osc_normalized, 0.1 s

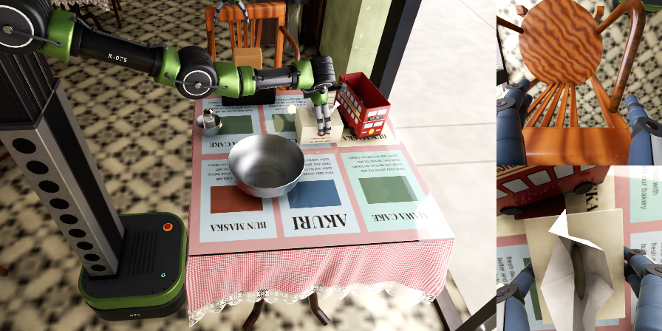R 795 -33 62, 21 -1 -98, -1 -100 0, 104, tips 0 -63 147, 12 58 147, -12 58 147. L 530 684 84, 0 0 -100, -100 0 0, 126, tips 0 75 145, 12 -74 147, -12 -74 147. Camera 485 -945 813, 5 69 -72, 100 -8 0

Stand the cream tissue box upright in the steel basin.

[0.000, -0.001, 0.022, 0.000, 0.000, 0.000, -0.40, 0.000, 0.000, 0.000, 0.000, 0.000, 0.000, 0.000, 0.000, 0.000, 0.000, 0.000, 0.000, 0.000, 0.000, 0.000, -1.00, 0.000, 0.000, 0.000, 0.000, 0.000, 0.000, 0.000, 0.000, 0.000]
